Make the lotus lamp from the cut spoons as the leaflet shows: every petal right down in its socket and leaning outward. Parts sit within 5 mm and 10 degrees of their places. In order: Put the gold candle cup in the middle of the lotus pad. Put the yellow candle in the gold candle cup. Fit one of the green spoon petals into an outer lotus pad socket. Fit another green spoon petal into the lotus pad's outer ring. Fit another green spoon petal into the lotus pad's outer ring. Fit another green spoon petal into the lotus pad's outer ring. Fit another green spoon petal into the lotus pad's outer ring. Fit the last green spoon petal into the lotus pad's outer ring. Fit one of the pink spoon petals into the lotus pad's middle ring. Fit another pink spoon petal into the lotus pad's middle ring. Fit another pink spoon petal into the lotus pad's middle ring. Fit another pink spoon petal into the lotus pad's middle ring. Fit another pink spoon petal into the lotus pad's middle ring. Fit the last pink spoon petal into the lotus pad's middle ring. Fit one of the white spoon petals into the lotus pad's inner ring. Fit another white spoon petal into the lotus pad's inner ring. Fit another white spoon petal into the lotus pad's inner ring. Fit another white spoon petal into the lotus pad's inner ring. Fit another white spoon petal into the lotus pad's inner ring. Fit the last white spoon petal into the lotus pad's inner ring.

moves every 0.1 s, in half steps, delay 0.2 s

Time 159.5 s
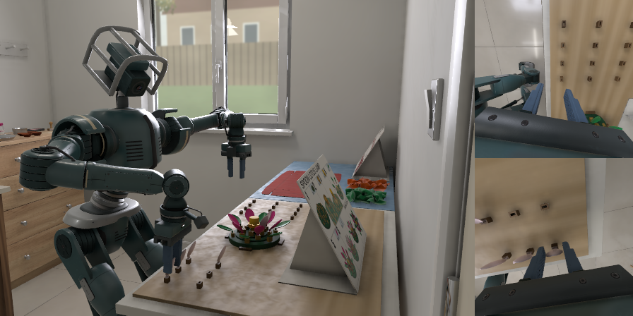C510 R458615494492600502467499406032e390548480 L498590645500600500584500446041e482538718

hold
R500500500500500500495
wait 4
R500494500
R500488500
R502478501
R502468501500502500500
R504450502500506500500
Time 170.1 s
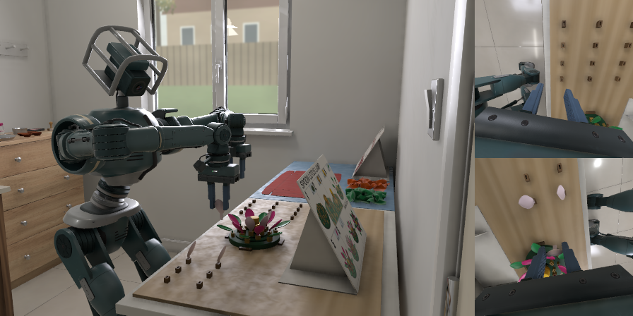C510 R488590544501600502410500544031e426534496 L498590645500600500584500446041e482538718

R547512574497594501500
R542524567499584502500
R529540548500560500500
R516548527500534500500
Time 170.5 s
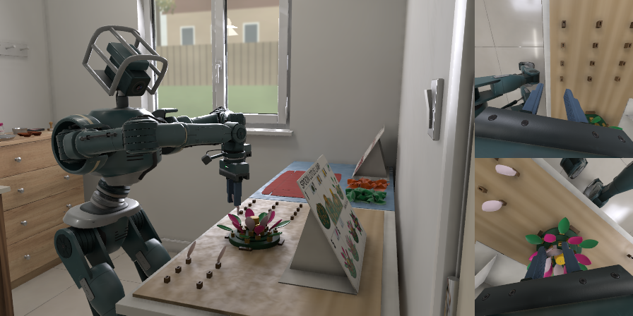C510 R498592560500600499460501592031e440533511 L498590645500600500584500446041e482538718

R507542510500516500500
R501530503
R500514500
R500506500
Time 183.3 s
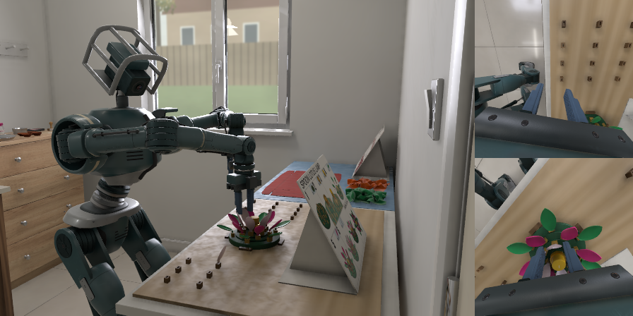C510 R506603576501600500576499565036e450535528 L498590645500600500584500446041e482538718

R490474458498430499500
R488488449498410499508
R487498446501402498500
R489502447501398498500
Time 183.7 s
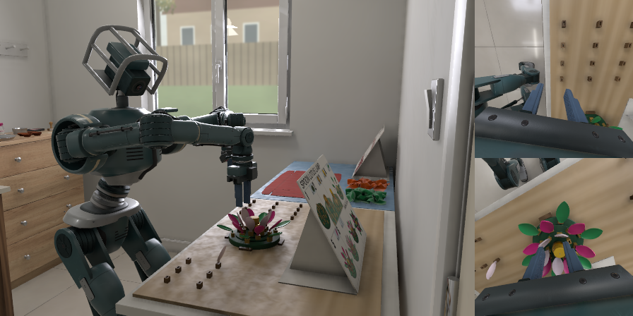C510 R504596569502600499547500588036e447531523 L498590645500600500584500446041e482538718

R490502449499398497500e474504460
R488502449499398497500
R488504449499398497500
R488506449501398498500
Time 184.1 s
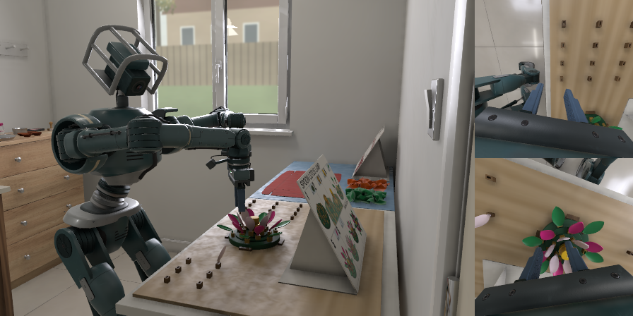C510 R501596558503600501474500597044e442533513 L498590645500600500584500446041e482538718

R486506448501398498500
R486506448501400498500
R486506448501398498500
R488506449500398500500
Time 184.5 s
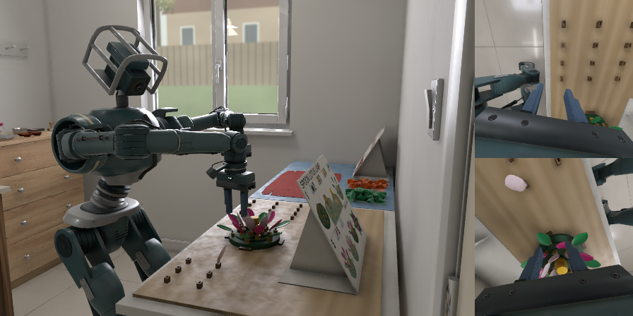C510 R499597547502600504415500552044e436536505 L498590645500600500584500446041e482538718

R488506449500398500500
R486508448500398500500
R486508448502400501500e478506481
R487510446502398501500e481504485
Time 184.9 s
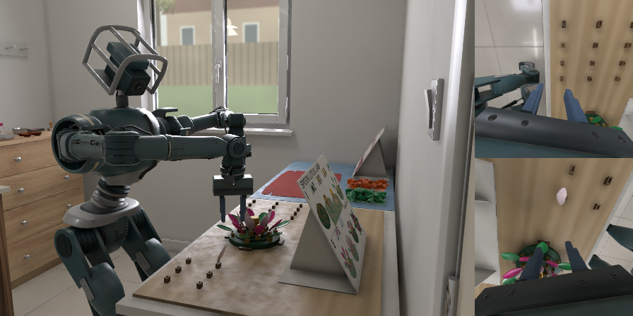C510 R496598536499600505402500480044e431539500 L498590645500600500584500446041e482538718

R485510445500398500500e482508485
R484514442500408500500e481506485
R486516439500426500500e479506484
R486522448500450500500
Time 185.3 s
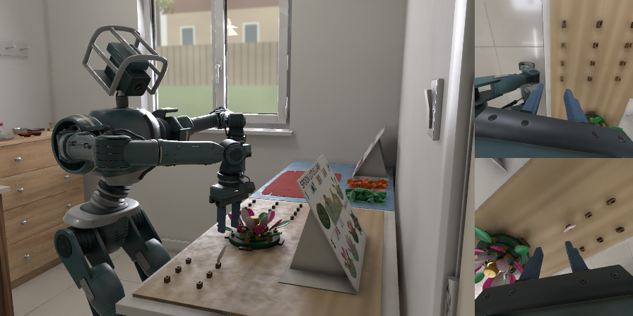C510 R493600524495600504442500419044e426541496 L498590645500600500584500446041e482538718

R492524470
R499518488500494500500
R502508496
R500502500
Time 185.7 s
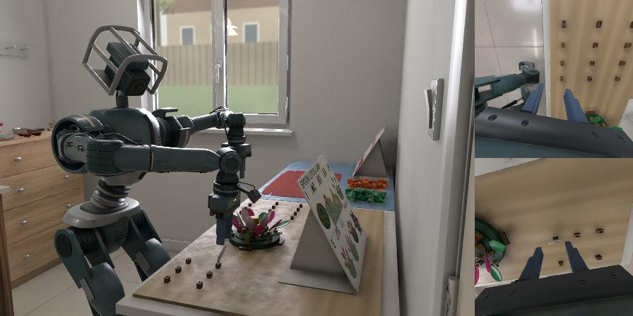C510 R490605515494600503468500405044e422543493 L498590645500600500584500446041e482538718

hold
hold
R501516498499504502500
R499530497499506502500
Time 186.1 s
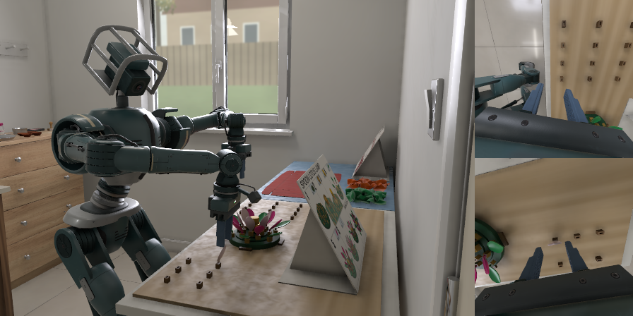C510 R490606515494600503469500405044e422543493 L498590645500600500584500446041e482538718

R498536499499506502500
R497532501
R497526501
R497518501
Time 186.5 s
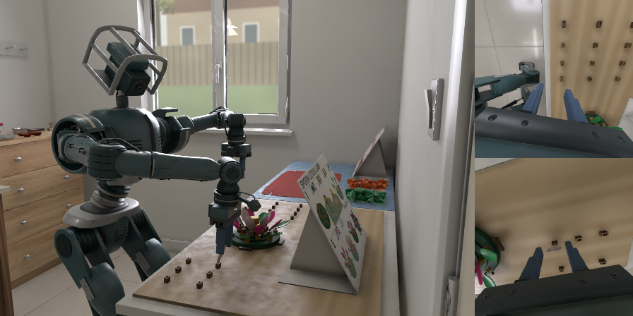C510 R490612514492600502465499406044e423545493 L498590645500600500584500446041e482538718

hold
R500502500
R500500500500500500483
hold
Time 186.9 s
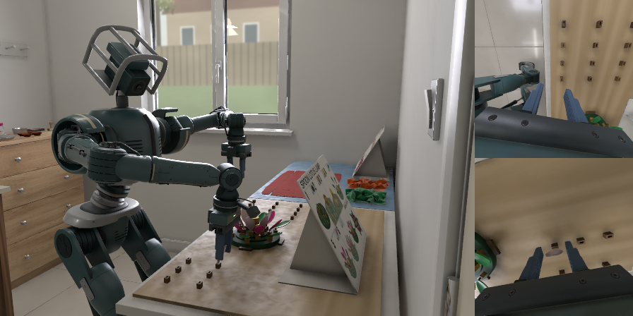C510 R489615515492600502465499406044e423547493 L498590645500600500584500446041e482538718

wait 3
R500500500500500500495
hold
hold
R502494501
R502488501
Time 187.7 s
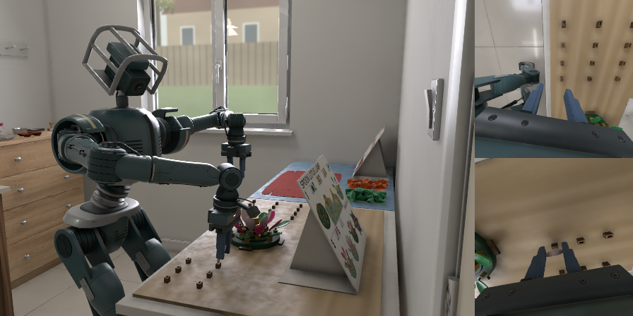C510 R489615515492600502465499406031e423547493 L498590645500600500584500446041e482538718

R503478499
R503468499500502500500
R502450501500516500500
R502438505500538500500
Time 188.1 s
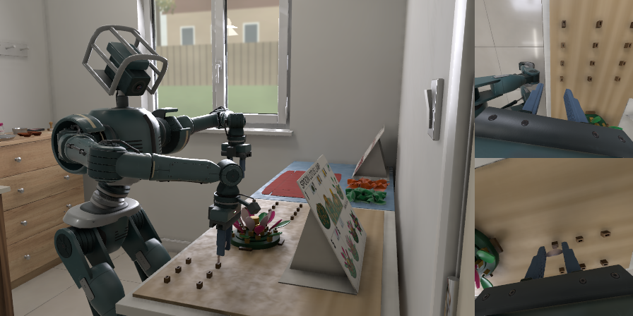C510 R490612515492600502465499406031e423546493 L498590645500600500584500446041e482538718

R504438515500568500500
R511446525500592500500
R517456536500602500500e513474510
R520466547500604500500e518474515
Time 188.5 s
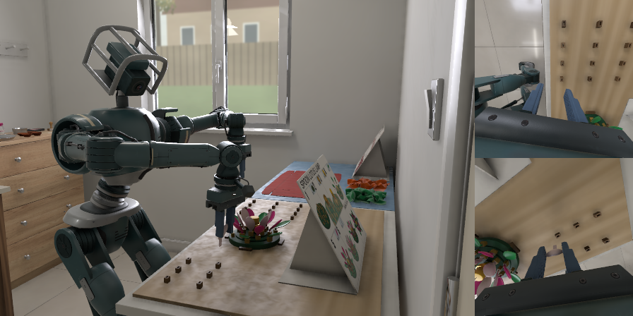C510 R491599517494600504433499426031e422541493 L498590645500600500584500446041e482538718

R522474552498606499500
R522480552499606502500
R523484555499606502500
R523486555500606500500
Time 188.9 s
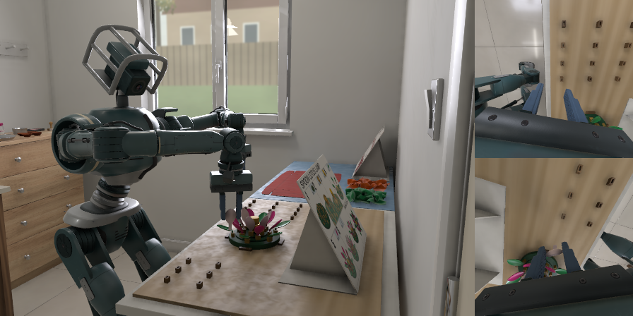C510 R495592527499600506400499494031e426536496 L498590645500600500584500446041e482537718

R523488555500606500500
R523490555500606500500e531478534
R525492555499606502500
R523492555499606502500
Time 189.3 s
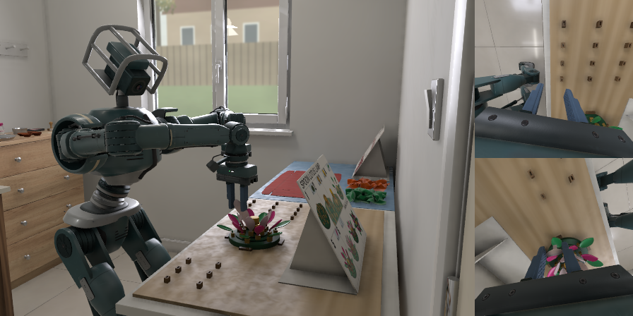C510 R501589538503600505425499566031e431533501 L498590645500600500584500446041e482537718

R523494555501606503500
R522494554502606501500
R523496555500606500500
R523498555499606502500
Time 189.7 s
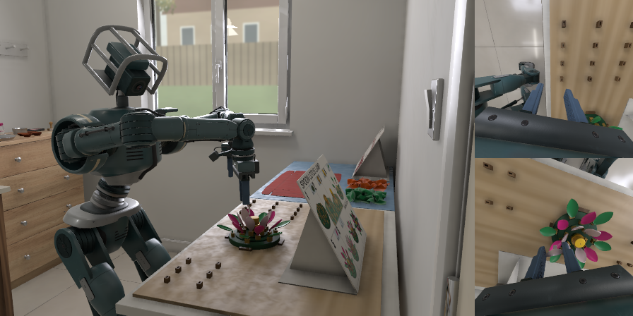C510 R506588550504600501494499600031e439529510 L498590645500600500584500446041e482538718

R523500556501606503500
R521502556502606501500
R521506556502606501500
R521510556502606501500
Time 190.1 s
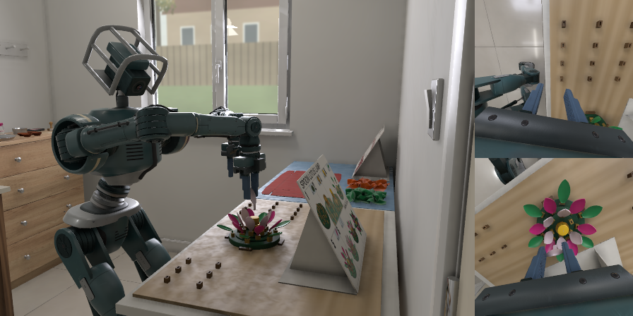C510 R511587562503600498567499574031e446527522 L498590645500600500584500446041e482538718

R522518554502606501500e524502564
R520528549502602501500
R514546537502588501500
R509560524500566500500
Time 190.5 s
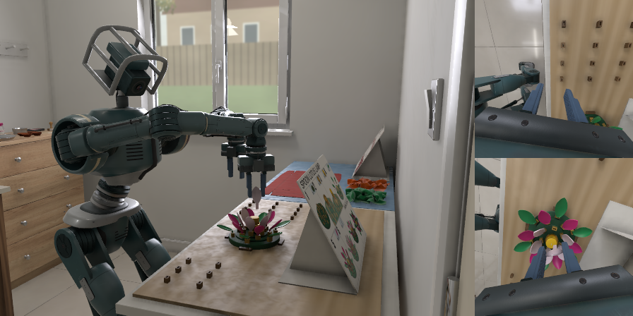C510 R516590574501600498600499505031e451527535 L498590645500600500584500446041e482538718

R504552511500536500500
R501536503501512498500
R500518500501502498500
hold
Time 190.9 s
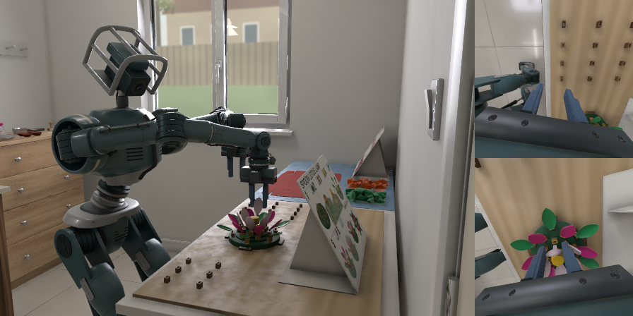C510 R517601578500600498594499466031e454532542 L498590645500600500584500446041e482538718

hold
R500502500501500498500
R501506498
R499510497503500499500
R500512500
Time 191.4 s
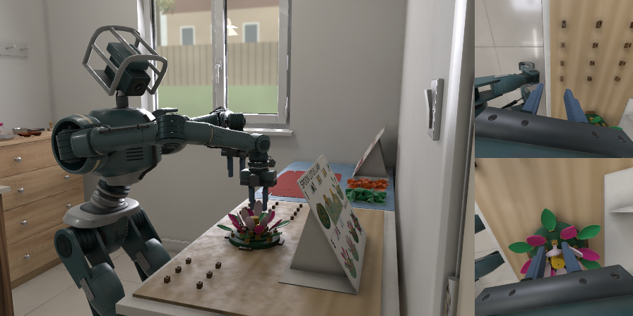C510 R517603578501600498594498465031e454533541 L498590645500600500584500446041e482538718

R500512500
R500512500
R500514500
R500512500
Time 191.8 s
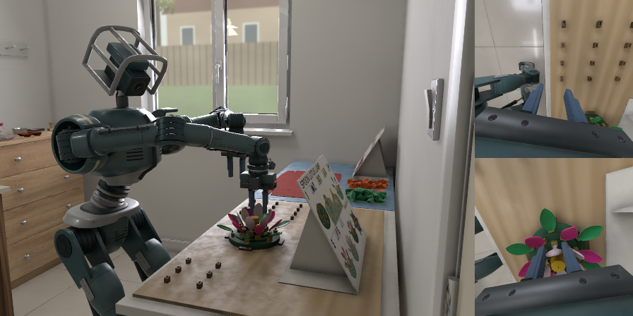C510 R517605578502600499594498465031e454534540 L498590645500600500584500446041e482538718

R500510500
R500508500
hold
hold
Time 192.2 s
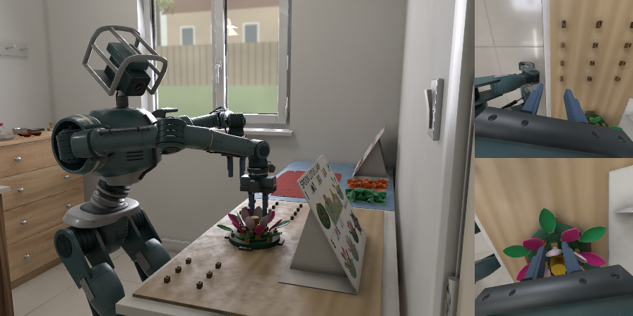C510 R517608578502600499594498465031e454536540 L498590645500600500584500446041e482538718

R500500500500500500515
R500500500500500500505
hold
hold
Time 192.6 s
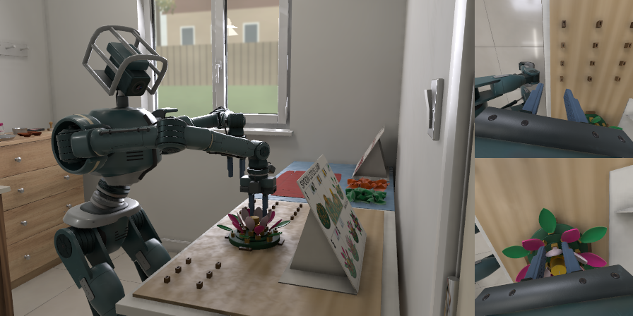C510 R517608578502600499594498465036e454536540 L498590645500600500584500446041e482538718

hold
R500494500
R500486500
R500474500
R498464499
R492456494500496500500
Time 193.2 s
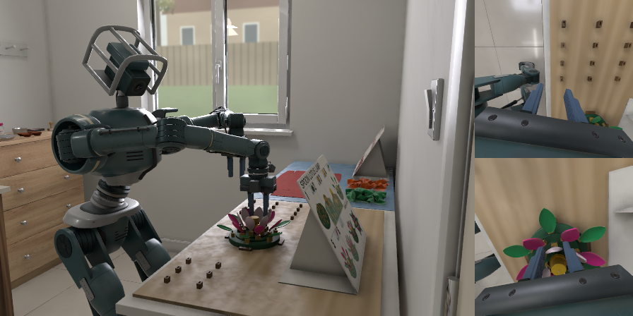C510 R517607578502600499594498465036e454535540 L498590645500600500584500446041e482538718

R478452486500492500540
R451456467500482500540
R425462448500470500540
R406470435499460502533
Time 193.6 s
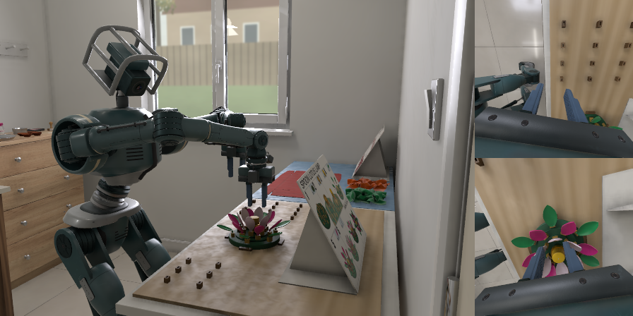C510 R515598576502600499595498468038e452529537 L498590645500600500584500446041e482538718

R397476431499456502500
R394480430501454503500
R392480429501456503500
R394482430498456504500
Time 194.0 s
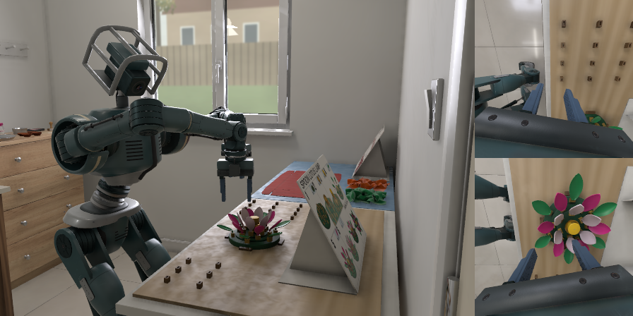C510 R496591564502600499600498494074e440521516 L498590645500600500584500446041e482538718

R399484432498460504500
R414488443499470502500e417492445
R431490453499482502500
R451494469499492502500
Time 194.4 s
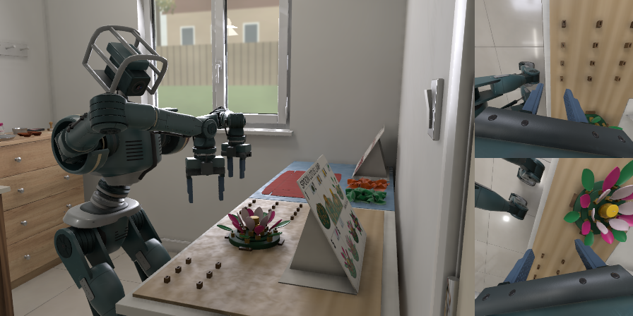C510 R474587550501600500597499525080e421518498 L498590645500600500584500446041e482538718

R470498480
R487500490
hold
R500500500
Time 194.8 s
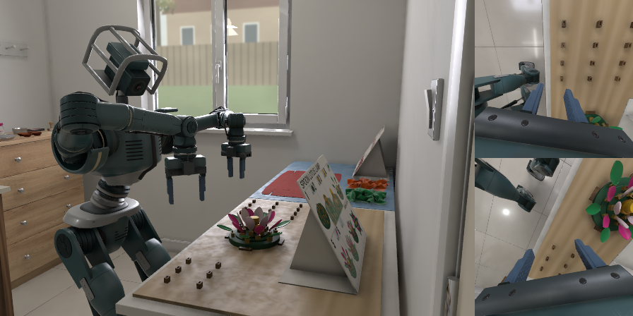C510 R462585543501600500594499534080e409518491 L498590645500600500584500446041e482538718

hold
hold
hold
hold
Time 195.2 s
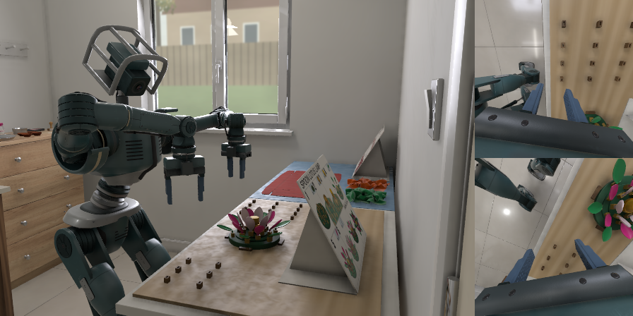C510 R462585542500600500594500533080e409518491 L498590645500600500584500446041e482538718

hold
hold
hold
hold
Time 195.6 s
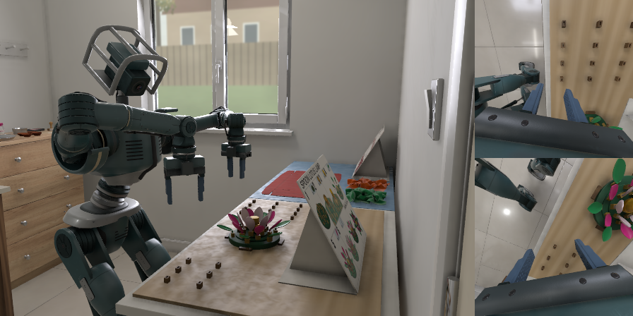C510 R462585542500600500594500533080e409518491 L498590645500600500584500446041e482538718

done
